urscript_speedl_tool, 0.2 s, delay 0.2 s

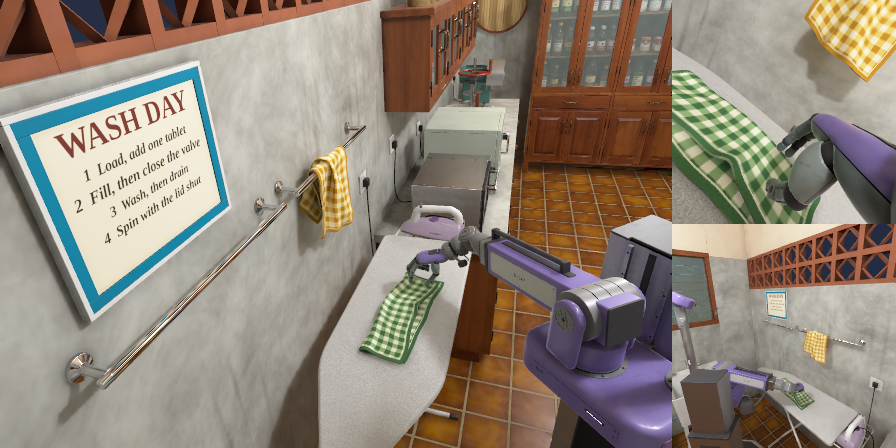R 207 926 1249, -31 95 -2, -93 -30 20, 40, tips 15 20 122, 24 75 123, 6 75 123, -8 31 78, -18 32 71. Camera 1879, -4 48 88, 100 9 0

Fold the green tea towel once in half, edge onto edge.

speedl(in_tool([0.087, -0.004, 0.021, -0.32, 0.19, -0.75]), a=5)
rq_move(146)
set_thumb([0.000, 0.000, 0.000])
set_index([0.000, 0.000, 0.000])
set_middle([0.000, 0.000, 0.000])
set_ring([0.000, 0.000, 0.000])
set_little([0.000, 0.000, 0.000])
